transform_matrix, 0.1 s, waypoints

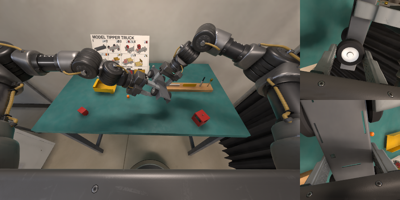R 545 -50 146, -8 57 -82, -12 81 57, 70. L 468 -16 173, 11 -81 -58, 7 -57 82, 49. Base. Head 0 52. Camera 126 0 536, 62 0 -79, 0 -100 0
right matrix: -0.990 -0.118 -0.077 0.545 -0.141 0.811 0.568 -0.050 -0.005 0.573 -0.820 0.146; gripper: 0.070
left matrix: 0.991 0.075 0.109 0.468 0.133 -0.573 -0.809 -0.016 0.002 0.816 -0.578 0.173; gripper: 0.049
base: 0.000 0.000 0.000
head: 0.002 0.906

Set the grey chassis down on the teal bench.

right matrix: -0.989 -0.126 -0.077 0.544 -0.147 0.808 0.570 -0.050 -0.009 0.575 -0.818 0.146; gripper: 0.060
left matrix: 0.991 0.075 0.114 0.468 0.136 -0.571 -0.809 -0.014 0.005 0.817 -0.576 0.175; gripper: 0.039
head: 0.017 0.903
